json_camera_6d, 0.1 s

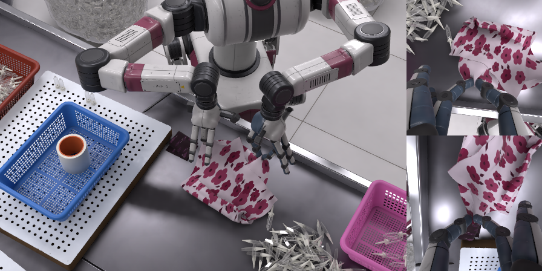R 16 8 1878, 4 66 75, -31 72 -62, 0, tips 0 -13 145, 23 87 142, 0 5 147, -23 89 140. L 168 52 1828, -10 75 66, -87 -39 31, 0, tips 0 11 145, 23 -85 142, 0 -7 147, -23 -84 143. Camera 1647, 0 -57 -82
{"right": {"position": [0.016, 0.008, 1.878], "rotation": [0.950, 0.205, -0.237, -0.310, 0.721, -0.620], "gripper": 0.000, "thumb": [0.000, -0.013, 0.145], "index": [0.023, 0.087, 0.142], "middle": [0.000, 0.005, 0.147], "ring": [-0.023, 0.089, 0.140]}, "left": {"position": [0.168, 0.052, 1.828], "rotation": [-0.485, 0.543, -0.686, -0.869, -0.385, 0.310], "gripper": 0.000, "thumb": [0.000, 0.011, 0.145], "index": [0.023, -0.085, 0.142], "middle": [0.000, -0.007, 0.147], "ring": [-0.023, -0.084, 0.143]}}

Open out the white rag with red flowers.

{"right": {"position": [0.017, -0.021, 1.835], "rotation": [0.935, 0.144, -0.323, -0.337, 0.643, -0.688], "gripper": 0.000, "thumb": [0.000, 0.000, 0.139], "index": [0.023, 0.089, 0.139], "middle": [0.000, -0.015, 0.136], "ring": [-0.023, 0.087, 0.141]}, "left": {"position": [0.167, 0.029, 1.780], "rotation": [-0.471, 0.467, -0.748, -0.871, -0.381, 0.311], "gripper": 0.000, "thumb": [0.000, -0.002, 0.139], "index": [0.023, -0.083, 0.143], "middle": [0.000, 0.014, 0.137], "ring": [-0.023, -0.088, 0.140]}}
